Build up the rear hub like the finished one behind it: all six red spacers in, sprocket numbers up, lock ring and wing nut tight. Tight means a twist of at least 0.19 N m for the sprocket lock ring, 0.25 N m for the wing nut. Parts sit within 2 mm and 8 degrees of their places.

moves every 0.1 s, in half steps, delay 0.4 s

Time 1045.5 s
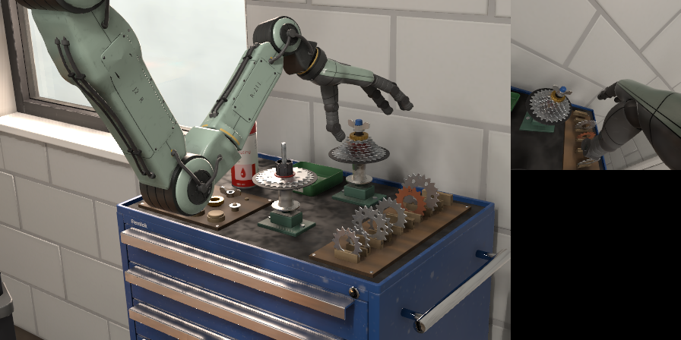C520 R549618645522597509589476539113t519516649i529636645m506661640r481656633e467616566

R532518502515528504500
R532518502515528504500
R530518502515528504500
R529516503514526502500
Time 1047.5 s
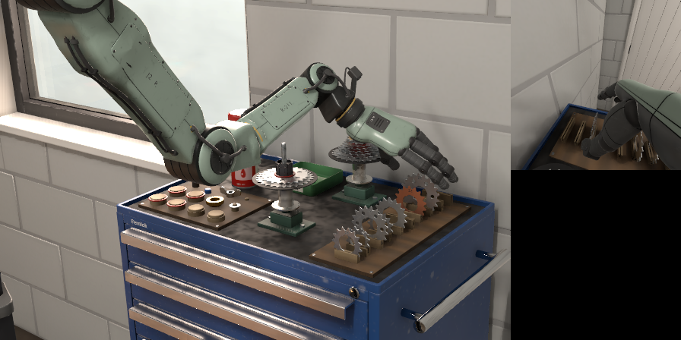C520 R576643648539584538574495433113t519516649i529636645m506661640r481656633e476608577

hold
R500500500
hold
hold
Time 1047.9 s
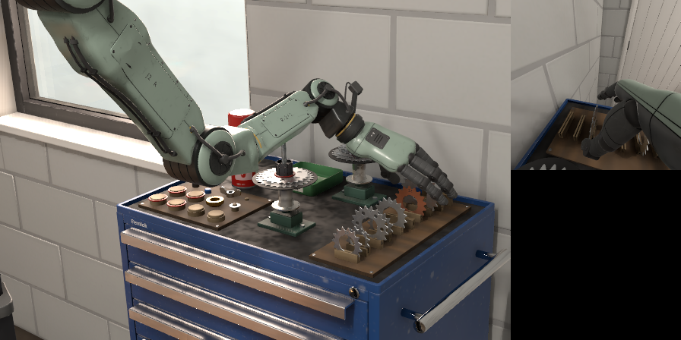C520 R576650648539584538574496433113t519516649i529636645m506661640r481656633e476608576

R500502500
R500506502
R500508502
R500510500
R500510500
R500510498
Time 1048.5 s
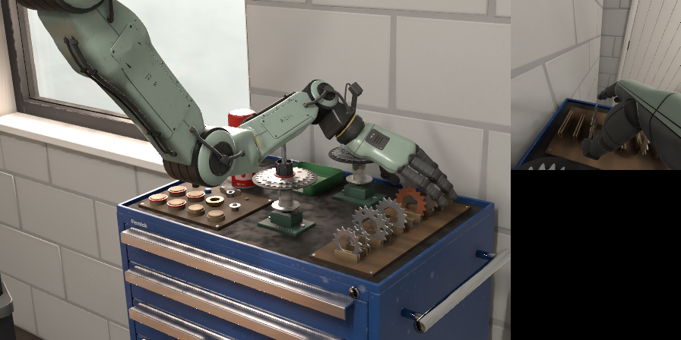C520 R576650648539584538574496433113t519516649i529636645m506661640r481656633e476608576

R502510498
R502510498
R502510500
R502512500
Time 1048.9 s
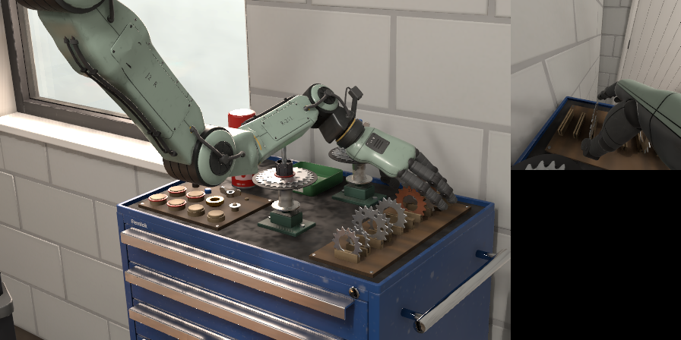C520 R576652648539584538574496433113t519516649i529636645m506661640r481656633e476608576

R504510498
R505506495
R505502495
hold
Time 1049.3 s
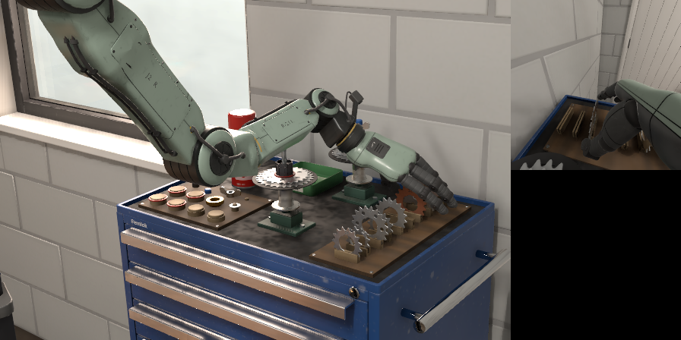C520 R576654648539584538574496433113t519516649i529636645m506661640r481656633e476608576

R502500500
hold
R500500500
hold
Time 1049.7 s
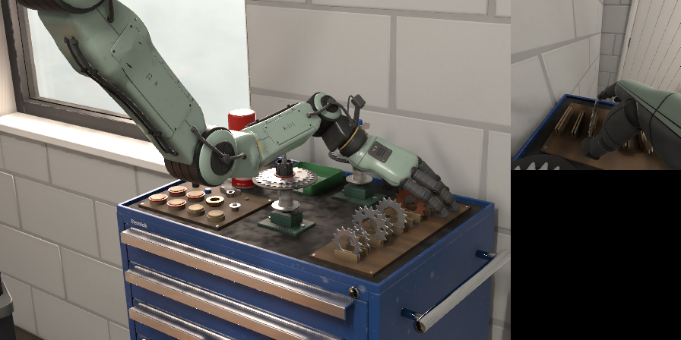C520 R577656647539584538574496433113t519516649i529636645m506661640r481656633e477608576

Ri499487505
Ri499490504
hold
Ri500497501
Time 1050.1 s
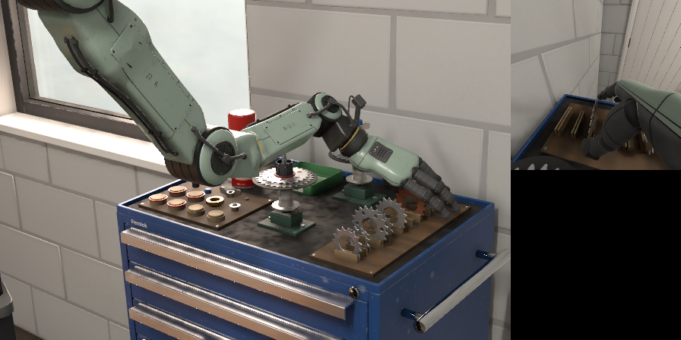C520 R577656647539584538574496433113t519516649i529636645m506661640r481656633e477608576

Ri500498500
hold
Ri500498500
Ri500494501
